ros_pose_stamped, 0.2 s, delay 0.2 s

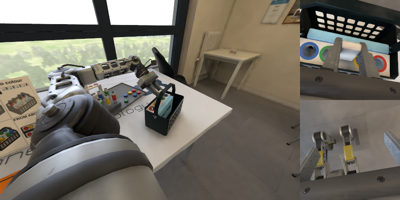R 351 -198 1047, 0 0 -100, 0 -100 0, 110. L 364 418 913, 33 -71 -62, -91 -42 0, 28. Base. Head 58 36. Camera 87 74 1192, 43 69 -59, 85 -53 0
right_pose: {position: {x: 0.3510, y: -0.1981, z: 1.0468}, orientation: {x: -1.000, y: 0.000, z: 0.000, w: 0.000}}
right_gripper: {position: 0.1100}
left_pose: {position: {x: 0.3637, y: 0.4180, z: 0.9133}, orientation: {x: 0.759, y: -0.484, z: 0.367, w: 0.234}}
left_gripper: {position: 0.0277}
base: {forward: 0.0000, left: 0.0000, turn_left: 0.000}
head: {pan: 1.012, tilt: 0.627}

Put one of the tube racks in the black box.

right_pose: {position: {x: 0.3509, y: -0.1982, z: 1.0470}, orientation: {x: -1.000, y: 0.000, z: 0.000, w: 0.000}}
left_pose: {position: {x: 0.3640, y: 0.4187, z: 0.9117}, orientation: {x: 0.759, y: -0.484, z: 0.367, w: 0.234}}
left_gripper: {position: 0.0175}
head: {pan: 1.010, tilt: 0.627}
